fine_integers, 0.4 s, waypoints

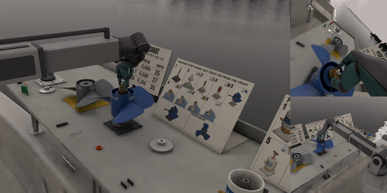R 746 -193 1016, 0 0 -100, 50 87 0, 16, tips 15 23 122, 15 72 123, 6 36 87, -9 31 79, -18 32 70. Base. Camera -207 -883 1470, 79 48 -39, 53 -85 4
74630,-19336,101572,8043,30356,-66,1638,1514,2271,12158,1488,7187,12317,611,3631,8654,-865,3145,7859,-1781,3204,7009,0,0,0

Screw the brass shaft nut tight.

74596,-19326,101575,8055,30363,-59,0,1621,3732,11862,1732,5520,12066,610,3534,8458,-865,3045,7559,-1781,3204,6809,21,48,1
